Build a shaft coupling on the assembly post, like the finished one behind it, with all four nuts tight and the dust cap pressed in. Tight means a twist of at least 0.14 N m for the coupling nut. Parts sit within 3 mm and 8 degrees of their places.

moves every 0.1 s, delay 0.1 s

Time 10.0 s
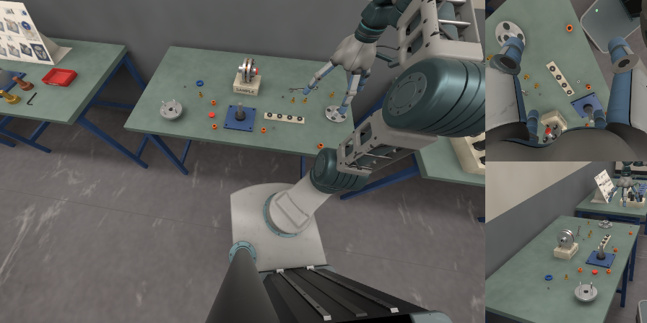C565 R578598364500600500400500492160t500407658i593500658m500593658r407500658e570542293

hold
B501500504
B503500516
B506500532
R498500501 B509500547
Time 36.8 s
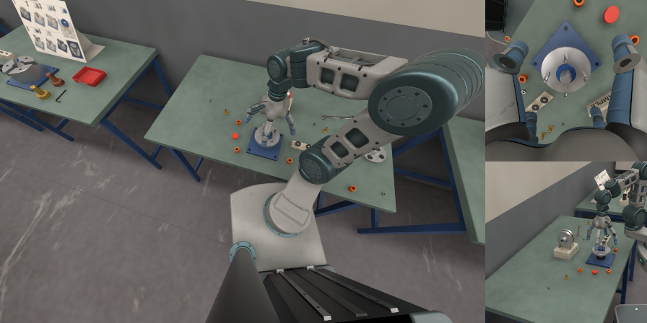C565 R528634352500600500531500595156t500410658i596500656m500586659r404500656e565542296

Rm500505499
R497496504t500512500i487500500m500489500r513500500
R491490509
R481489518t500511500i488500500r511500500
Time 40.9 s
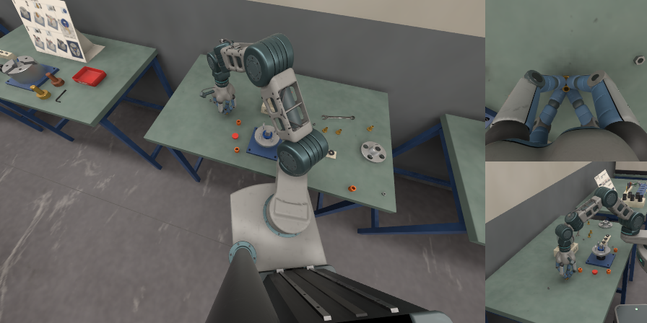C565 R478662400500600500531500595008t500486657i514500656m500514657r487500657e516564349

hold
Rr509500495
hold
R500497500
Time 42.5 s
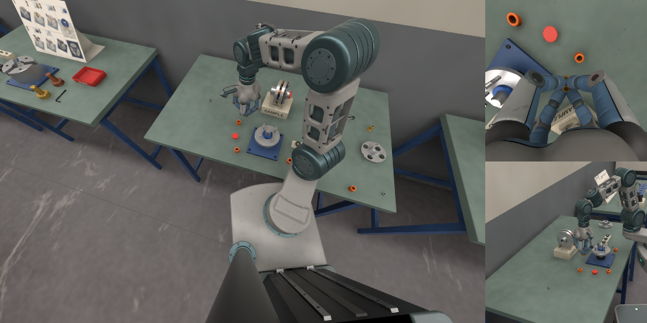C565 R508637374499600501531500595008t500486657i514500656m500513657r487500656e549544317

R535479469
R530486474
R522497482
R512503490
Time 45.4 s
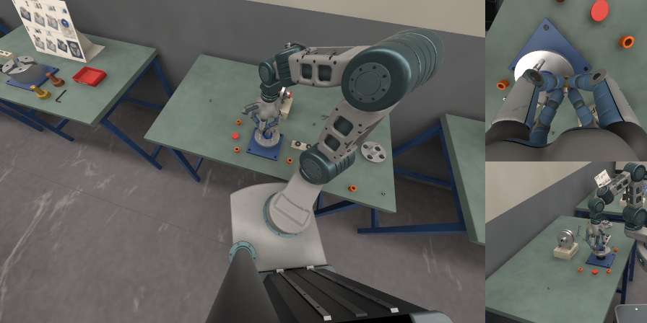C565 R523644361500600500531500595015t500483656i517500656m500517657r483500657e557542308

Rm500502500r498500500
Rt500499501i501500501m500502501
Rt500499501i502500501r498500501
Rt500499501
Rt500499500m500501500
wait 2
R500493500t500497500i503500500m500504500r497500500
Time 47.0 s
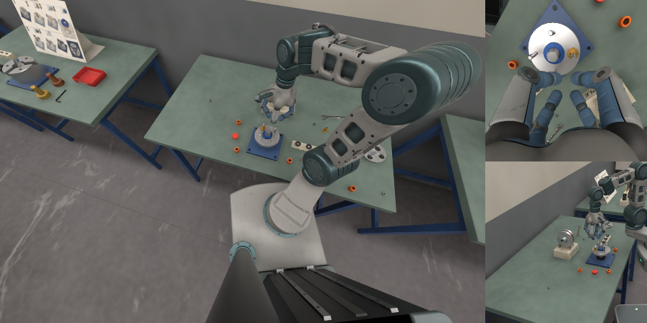C565 R536631362499600500531500595027t500477657i523500657m500523658r477500658e564542301

R551509507
R550511507
R549511507
R550512506
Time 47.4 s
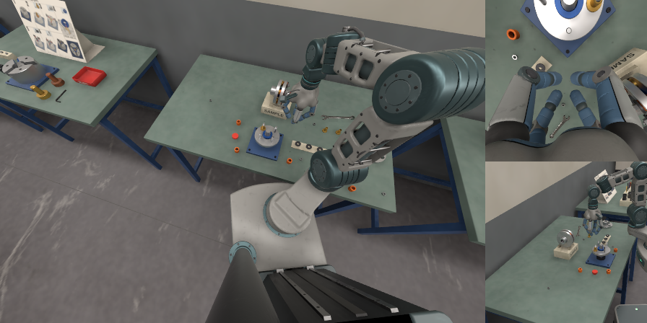C565 R561635365499600500531501595027t500477657i523500657m500523658r477500658e569542300

R550512506e515503507
R550513506
R550514506
R548515507
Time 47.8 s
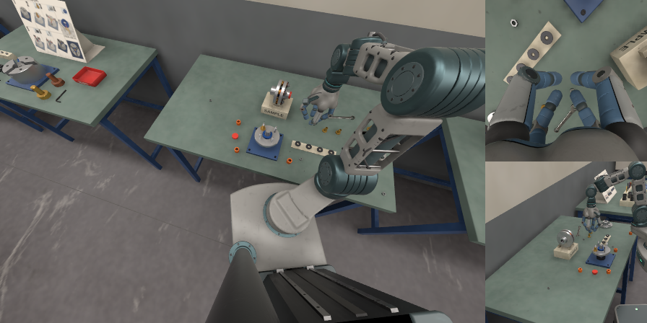C565 R579640368499600500531501595027t500477657i523500657m500523658r477500658e574543303

R547517507
R544521506
R539523505
R526522503
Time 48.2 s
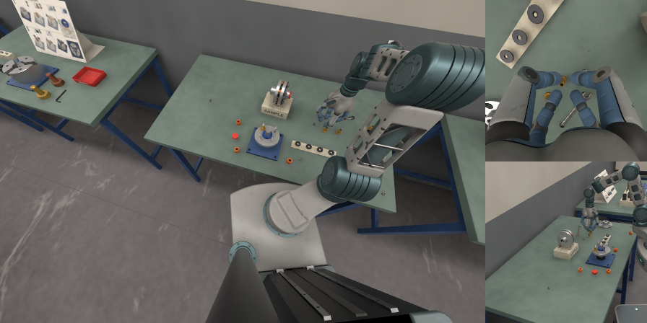C565 R601650370499600499531501595027t500477657i523500657m500523658r477500658e583547312

R514519502
R505511501
hold
hold
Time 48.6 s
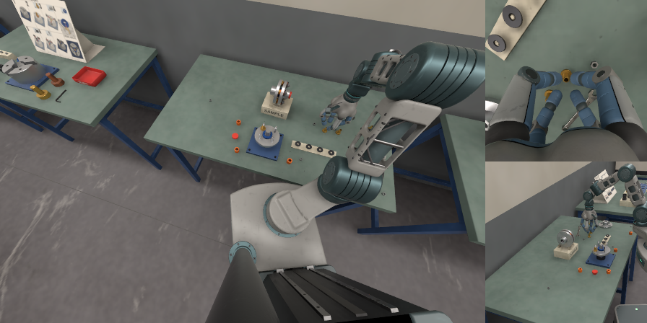C565 R605655371500600500531500595027t500477657i523500657m500523658r477500658e585549314

hold
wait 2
R499500500
hold
R499500501
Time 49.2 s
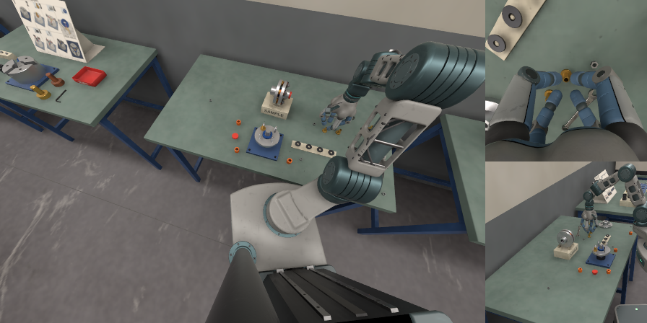C565 R604655371500600500531500595027t500477657i523500657m500523658r477500658e585549314

hold
R500500500
hold
R500504500t500502499i497500499m500497499r503500499
R500512500t500505498i493500497m500492497r508500497
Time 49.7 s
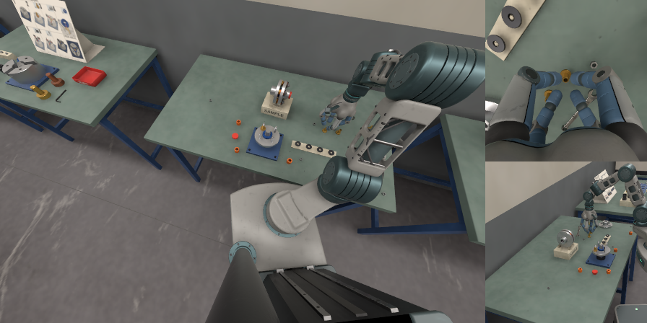C565 R604655371500600500531500595027t500477657i523500657m500523658r477500658e585549315

R500517499t500501499i498500499m500498499r503500499
R501518499t500503499i495500498m500495498r505500498
R501512499t500499502i501500502m500502502r498500502
R500506499t500500501i499500500m500498500r501500500
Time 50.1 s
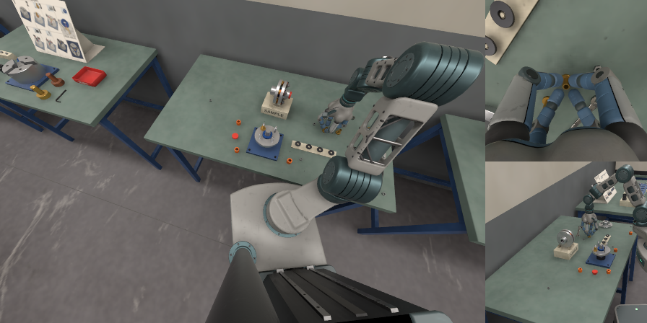C565 R605662371500600500531500595018t500481656i518500655m500518656r482500656e586551318

Rt500503499i495500498m500494498r506500498
Rt500500501i501500501m500501501r499500501
hold
Rt500503501i500500502m500499502r501500502
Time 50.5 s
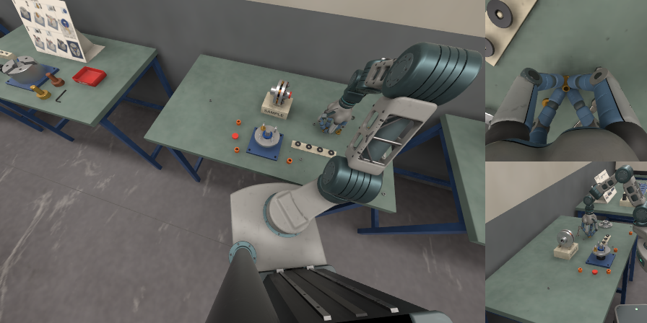C565 R605662371500600500531500595018t500481658i518500656m500518657r483500657e586551318

Rt500505500i497500501
Rt500506499m500495500r505500500
Rt500504500i495500500m500496500r504500500
Rt500503499i497500498m500496498r504500498
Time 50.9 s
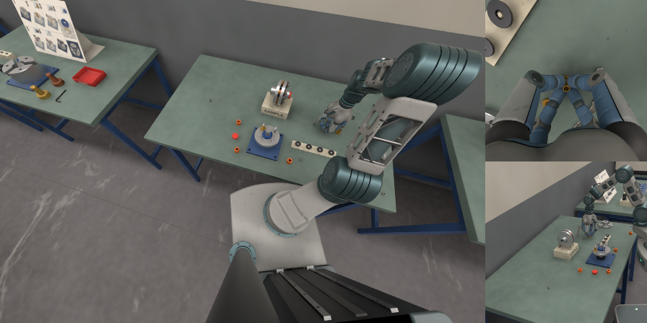C565 R605662371500600500531500595011t500485658i516500658m500515658r485500658e586551318

Rt500505497i492500496m500491495r508500495
Rt500508495i489500493m500487493r512500493
hold
Rm500489494r510500495
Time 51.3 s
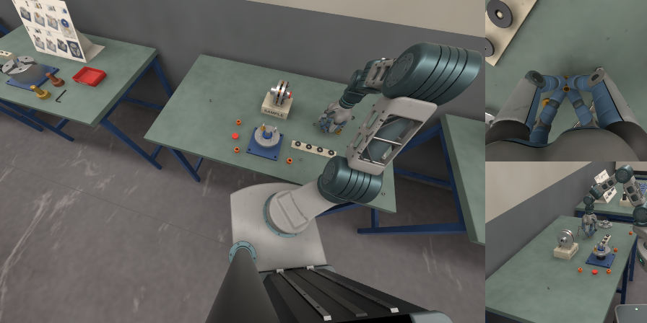C565 R605662371500600500531500595008t500487657i514500656m500514657r487500657e586551318

Rt500506497i490500495
hold
hold
R500494500
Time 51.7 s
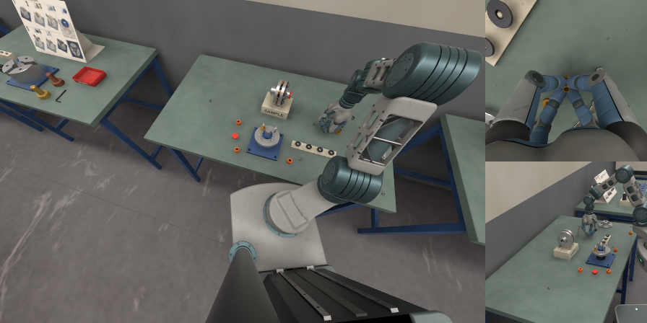C565 R605662371500600500531500595008t500487657i514500656m500514657r487500657e586551318

R498487500
R490478498
R479472495
R467471493
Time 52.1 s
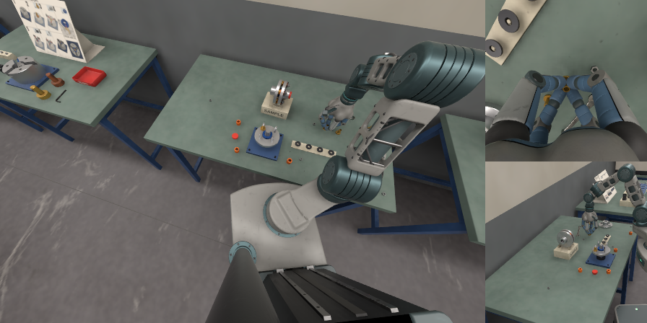C565 R602656370500600500531500595008t500486657i514500656m500514657r487500657e584549315

R459474491
R455478490
R454480490e486493478
R453481490e489495480
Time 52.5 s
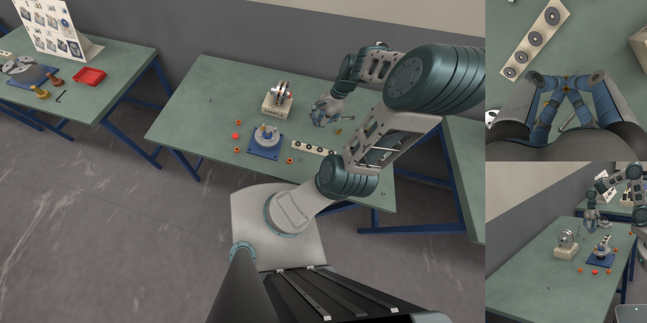C565 R585645366500600501531499595008t500486657i514500656m500514657r487500657e576544305

R453482490
R452483490
R452484490
R453484489
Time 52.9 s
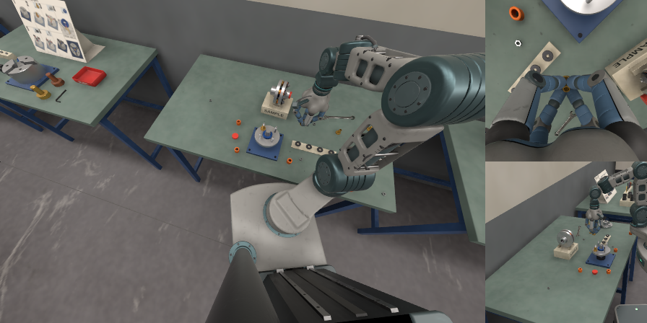C565 R565637362500600500531499595008t500486657i514500656m500514657r487500657e572542297

R452485490
R453487490
R457489491
R467495493
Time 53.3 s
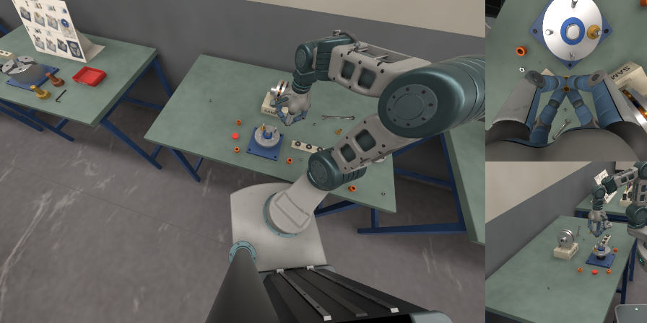C565 R545631358500600500531500595008t500486657i514500656m500514657r487500657e569542294

R477500495
R489502497
R496501499
hold
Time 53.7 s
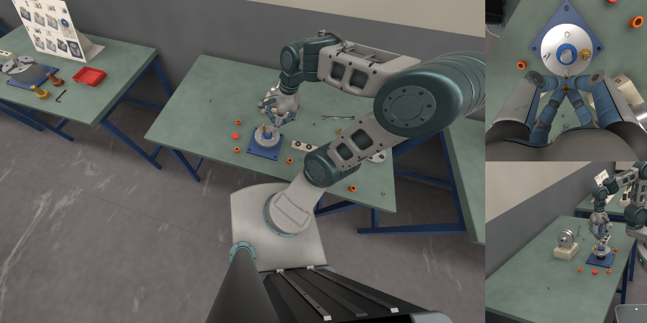C565 R536631356500600500531500595008t500486657i514500656m500514657r487500657e567542295

hold
R501503501
R501506501
R501509501
R501512500
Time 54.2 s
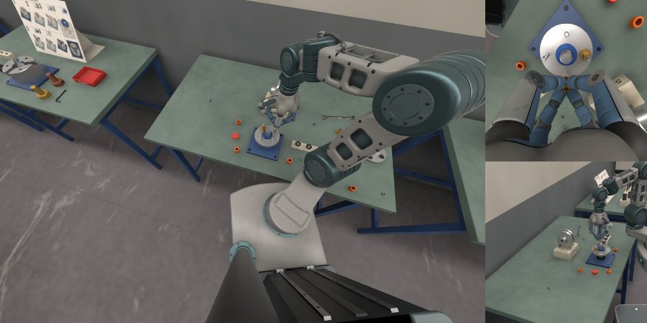C565 R536632356500600500531500595008t500486657i514500656m500514657r487500657e567542296

R500513500
R500513500
R500513500
R500514500
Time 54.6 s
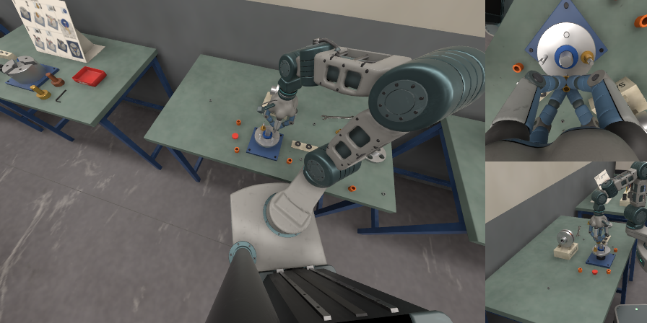C565 R537638356500600500531500595008t500486657i514500656m500514657r487500657e566542298

R500513500
R500511500
R501507500
hold
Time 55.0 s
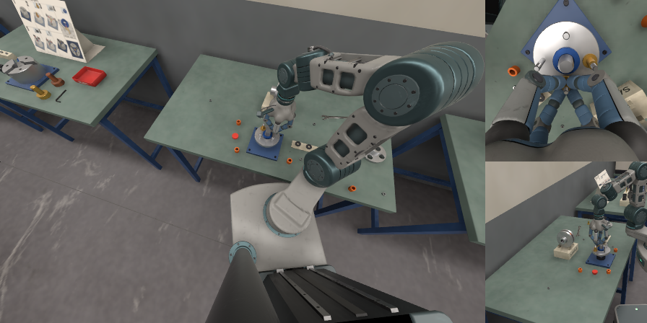C565 R537644356500600500531500595008t500486657i514500656m500514657r487500657e564542301

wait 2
Rt500503498i495500498m500494497r505500497
Rt500500501i501500500m500501500r501500500
Rt500498500i502500500m500502500r498500500
Rt500496500i504500500m500504500r496500500
hold
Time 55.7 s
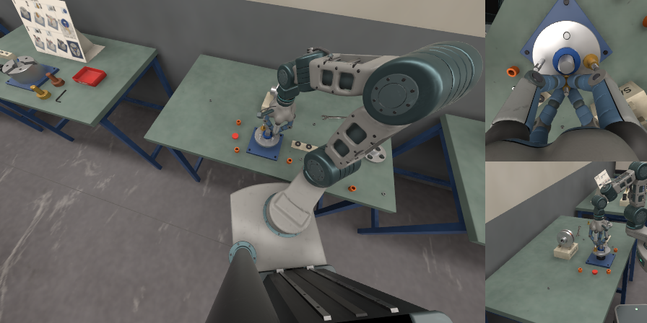C565 R537644356500600500531500595012t500485657i516500657m500515657r486500657e564542301

R500500500r497500500
Rt500498500m500502500r497500500
Rm500502500
hold
Ri501500501r499500501
hold
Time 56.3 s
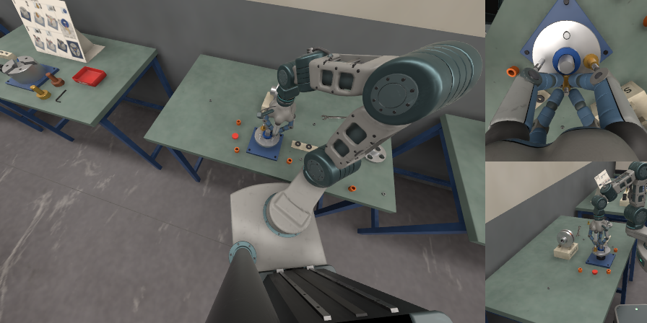C565 R537644356500600500531500595020t500481657i519500657m500519657r481500657e564542301

hold
R500493500t500496500i504500500m500504500r496500500
R500484500i503500500
R500477500r497500500
R502474501
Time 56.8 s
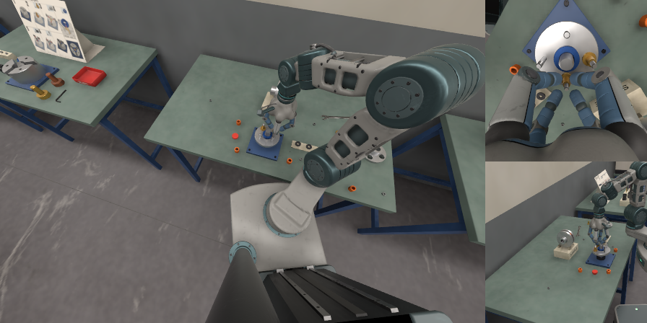C565 R537639356500600500531500595026t500477657i522500658m500522657r478500657e565542299

R514477502
R529484504
R542494506
R548503507
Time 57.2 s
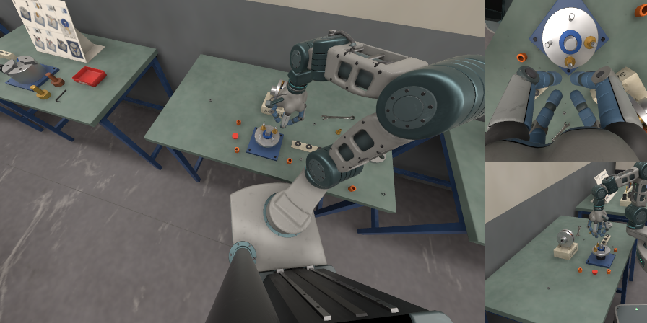C565 R545631357500600500531500595027t500477657i523500658m500523657r477500658e568542294

R550510508
R551512507e510500505
R551513507
R550514506
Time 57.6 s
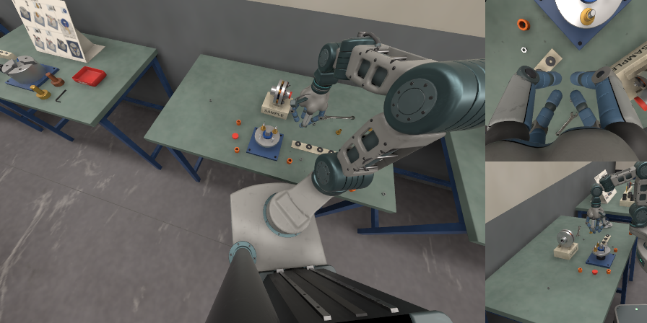C565 R569636361499600499531501595027t500477657i523500658m500523657r477500658e572542295

R549515508
R549514508
R550514507
R550515507
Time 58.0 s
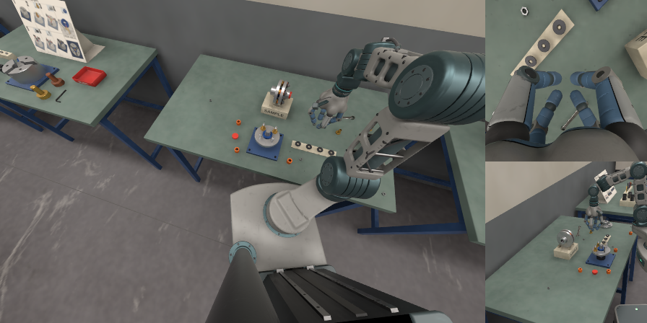C565 R587641363499600499531501595027t500477657i523500658m500523657r477500658e576543300

R550516507
R549516507
R547517507
R542518507
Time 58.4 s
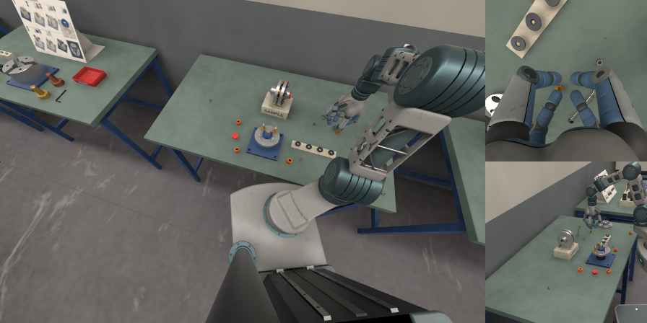C565 R611649367499600499531501595027t500477657i523500658m500523657r477500658e587548310

R531517505
R520514503
R509507501
R503502501
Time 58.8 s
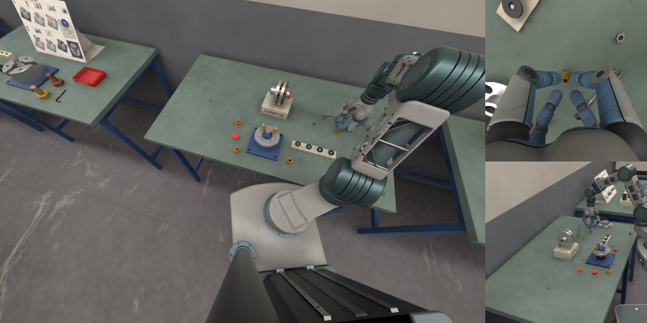C565 R621655368499600499531501595027t500477657i523500658m500523657r477500658e592551314

hold
hold
R499508500t500503501i497500500m500497501r503500500
R499516499t500502499i495500498m500496499r505500498
R500519499t500503500i498500500m500497500r503500500
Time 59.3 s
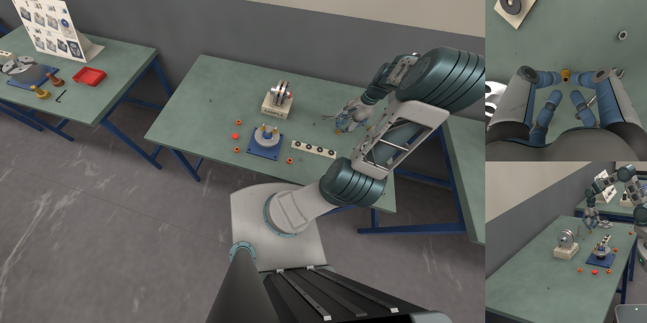C565 R621656368500600500531500595027t500477657i522500658m500523657r477500658e592552315

R500515500t500502499i496500498m500496498r504500498
R500509500t500501501i501500501m500500501r500500501
Rt500501500i496500499m500496499r503500499
Rt500499501i502500501m500502501r498500501
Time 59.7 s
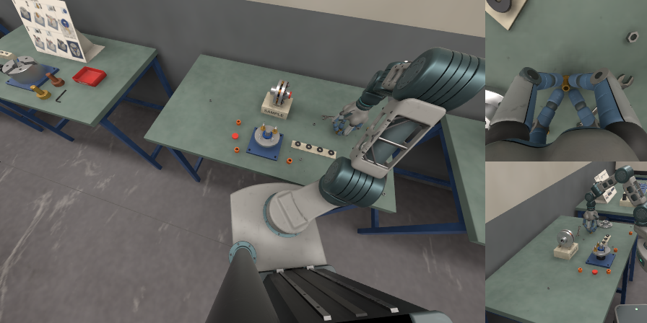C565 R621662368500600500531500595020t500480657i519500656m500519657r482500656e594554317

Rt500499500m500501500
Rt500504500i497500501m500497501r503500501
Rt500505500
Rr505500500
Rt500505500i496500500m500495500r505500500
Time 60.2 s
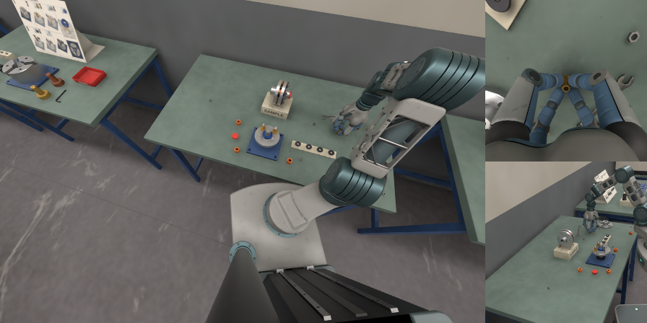C565 R621662368500600500531500595014t500484657i516500658m500517658r484500658e594554317

Rt500503499i495500498m500495498r505500498
Rt500505497i490500495m500491495r509500495
Rt500507496i487500493m500488493r512500493
Rt500507496
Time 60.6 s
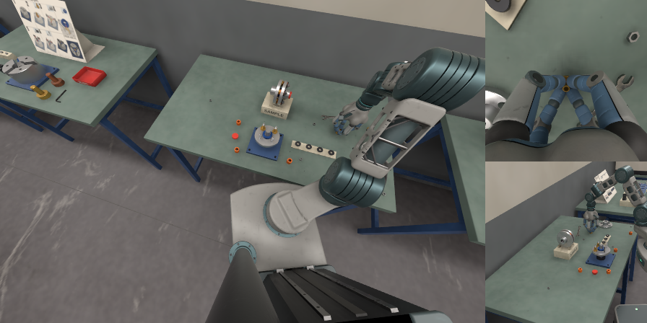C565 R621662368500600500531500595009t500486657i514500658m500514657r486500657e594554317

Ri489500494m500490495
hold
Rt500506497
R500499500
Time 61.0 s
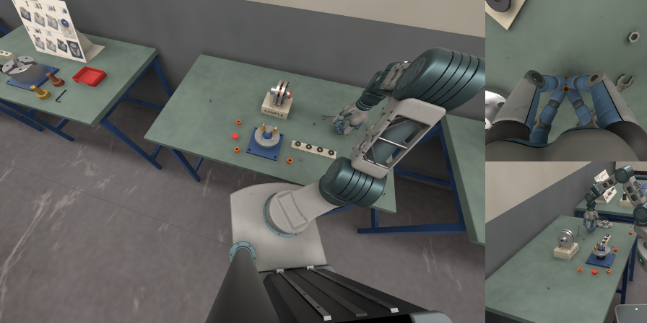C565 R621662368500600500531500595008t500486657i514500657m500514657r487500657e594554317

R500494500
R497488499e498497491
R484482495
R469479491
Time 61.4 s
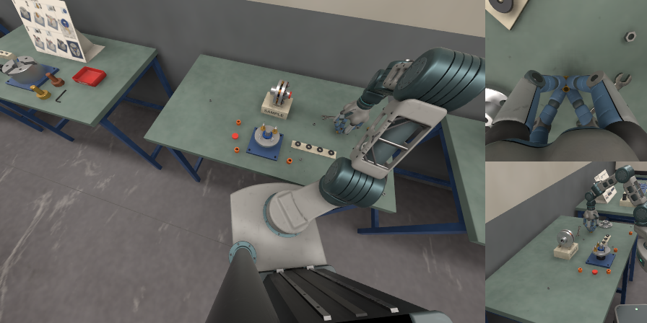C565 R621660368500600500531500595008t500486657i514500657m500514657r487500657e593553315

R456478488
R451480486
R449481485
R448482486
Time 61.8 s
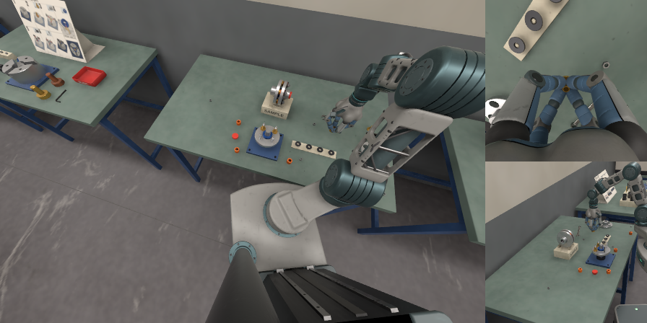C565 R604651363501600500531499595008t500486657i514500657m500514657r487500657e584546306

R448483486
R448484485
R448483485
R447483485
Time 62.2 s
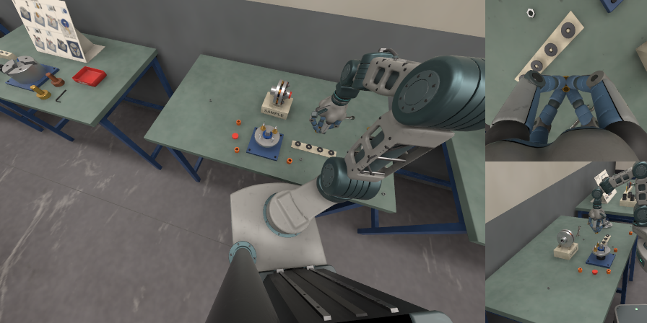C565 R583644357501600501531499595008t500486657i514500657m500514657r487500657e575542295

R447483485
R448484485e501501485
R448484485
R448485485
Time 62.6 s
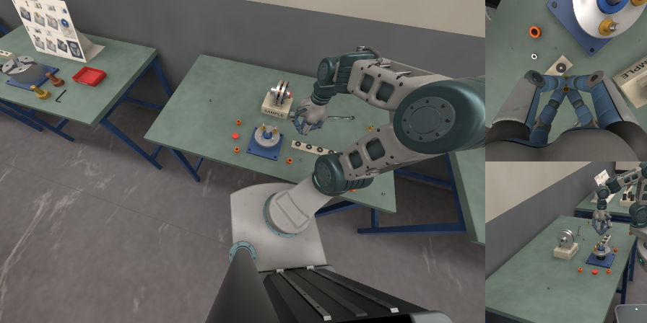C565 R558636350501600501531499595008t500486657i514500657m500514657r487500657e573542285

R448487486
R450489487
R461495489
R473500493
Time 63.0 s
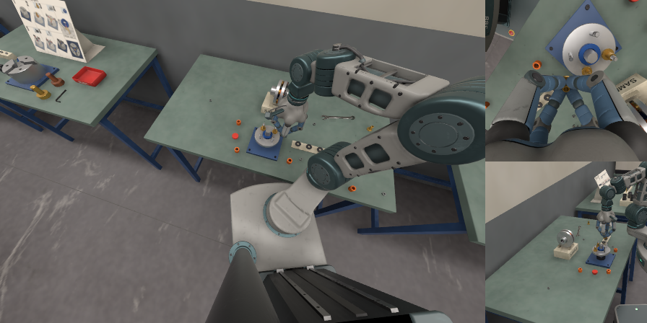C565 R537631344500600501531499595008t500486657i514500657m500514657r487500657e574543287

R486502496
hold
hold
hold
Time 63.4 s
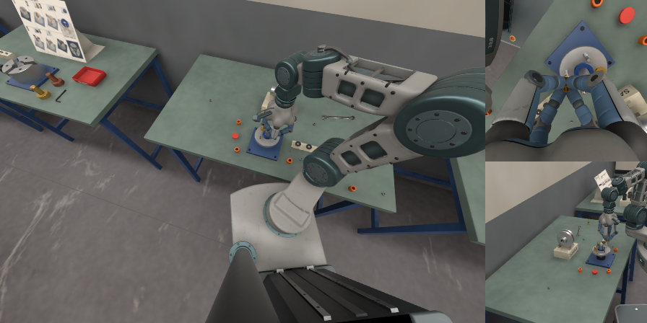C565 R532631343500600500531500595008t500486657i514500657m500514657r487500657e573543288

R500503502
R500506502
R501509501
R500511500
